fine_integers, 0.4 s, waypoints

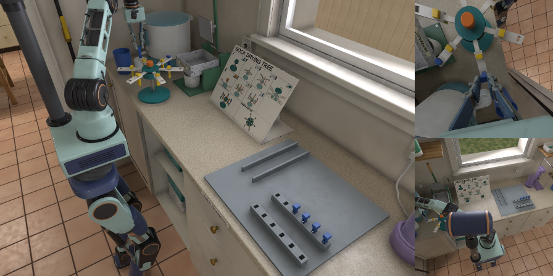R 386 529 229, 0 0 -100, -100 2 0, 19. Base. Camera -48 -913 793, 39 67 -63, 86 -51 0
38611,52857,22907,-21932,22448,-28,1881,0,0,0

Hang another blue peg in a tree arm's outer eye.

38618,52855,22428,-21937,22455,-26,0,-5,-10,0
